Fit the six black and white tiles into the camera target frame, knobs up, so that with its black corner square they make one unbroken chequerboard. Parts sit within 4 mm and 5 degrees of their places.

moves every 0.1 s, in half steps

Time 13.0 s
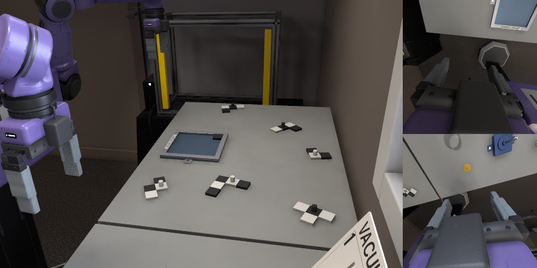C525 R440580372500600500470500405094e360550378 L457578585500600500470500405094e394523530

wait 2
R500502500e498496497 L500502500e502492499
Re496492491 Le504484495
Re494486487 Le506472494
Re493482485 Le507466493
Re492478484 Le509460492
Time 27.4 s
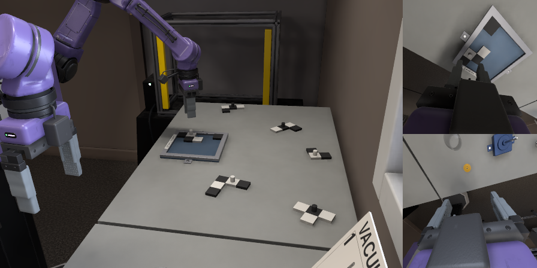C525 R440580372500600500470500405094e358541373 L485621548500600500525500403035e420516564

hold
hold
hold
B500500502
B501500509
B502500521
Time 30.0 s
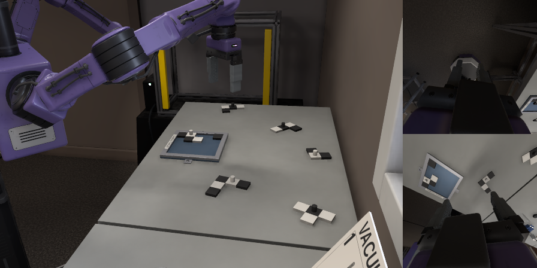C525 R512580496500600500555500416094e460541433 L404620642500600499591500458035e350515601

R501500494 B504500503
L503498498 B513500496
B527500492
B541500488
B552499485
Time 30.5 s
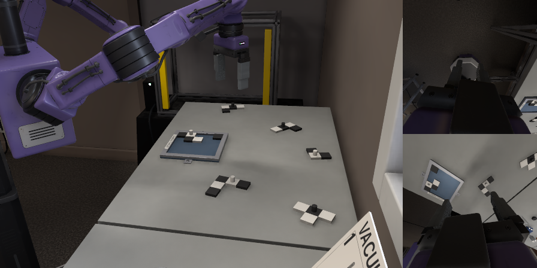C525 R517579498501600500554500416094e467541437 L411619645501600500590499457035e360515607

B559499483
B564499483
B564499483
B561499482
B554499485
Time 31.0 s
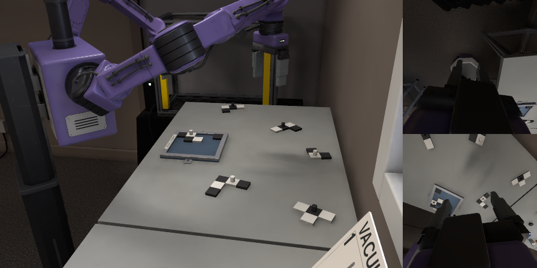C525 R547580505500600500548500412094e489541446 L451620659500600500587500451035e393516622

B545500488
B532500491
B517500495
B506500494
B502500488
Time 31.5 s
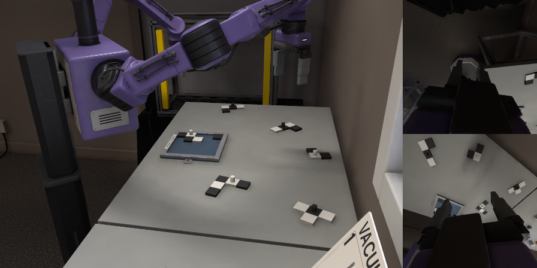C525 R560580508500600500546500411094e500541450 L467620664500600499586500449035e409516629

B504500475
R502502496 L503500498 B508500462
L508502497 B511499450
B513499440
R500500496 L502500496 B515499432
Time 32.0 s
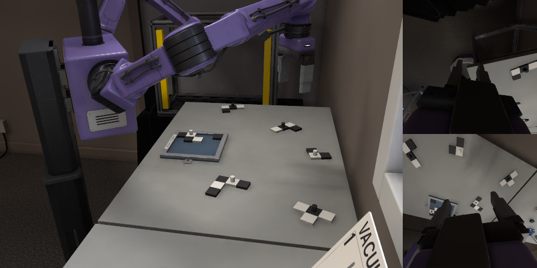C525 R558580486500600500532500405094e491541438 L490620654500600499578500437035e427516628

B516499426
B517499421
L502500499 B518499418
B518499418
R499500498 B518499420
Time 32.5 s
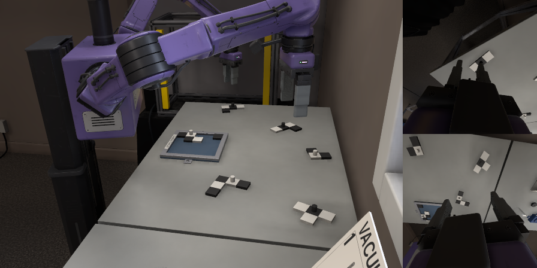C525 R549580447500600500505500400094e471542419 L529620627500600500557500418035e462516619

B517499424
B515499431
B513499439
R499498503 B511499449
B509499460
